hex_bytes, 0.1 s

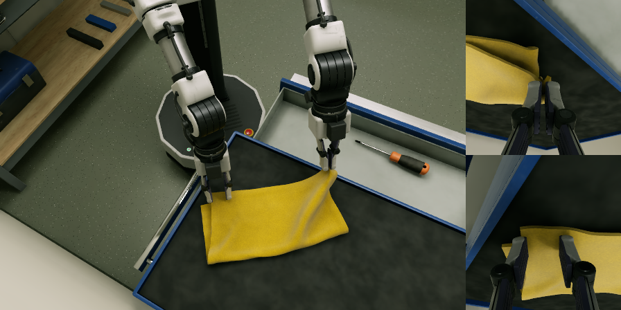R -74 779 326, 5 93 -35, 99 0 15, 31. L 172 715 369, 9 91 -40, 98 0 22, 3. Camera 1766, -5 88 48, 100 5 0

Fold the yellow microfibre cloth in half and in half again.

8107FC81C7FD7FA803ADB800800800800800800FFF
